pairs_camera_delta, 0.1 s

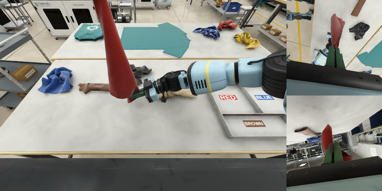R -52 1 547, -91 30 28, 7 79 -61, 3. L -100 -239 221, 20 58 79, -11 -78 61, 2. Base. Head 0 52. Camera 1360, 0 -62 -79

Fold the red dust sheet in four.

R: position x=+2 y=+0 z=+0 rotation rx=+0.0 ry=-0.1 rz=-0.1 grip=+3 | L: grip=-2 | base forward=+0 left=+0 turn_left=+0.0 | head pan=-0.1 tilt=+0.0
